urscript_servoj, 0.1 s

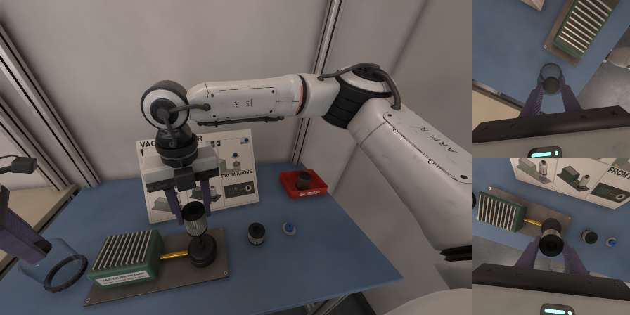R joints 109 19 -95 99 -72 89 -100, 412 -33 197, 0 0 -100, -3 -100 0, 53. L joints 123 49 -127 93 -69 79 150, 491 313 155, 0 0 -100, -90 -43 0, 39. Torso joints 353. Base. Camera 152 -34 521, 77 -32 -56, -39 -92 0
servoj([1.9110, 0.3312, -1.6587, 1.7199, -1.2521, 1.5492, -1.7439]) # right
rq_move(150) # right
servoj([2.1510, 0.8553, -2.2231, 1.6157, -1.2026, 1.3759, 2.6149]) # left
rq_move(177) # left
set_torso([0.353])
set_base([0.000, 0.000, 0.0000])

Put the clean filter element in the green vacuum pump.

servoj([1.8700, 0.3335, -1.6853, 1.7429, -1.2967, 1.5100, -1.7299]) # right
rq_move(170) # right
servoj([2.1519, 0.8555, -2.2228, 1.6162, -1.2025, 1.3766, 2.6152]) # left
rq_move(255) # left
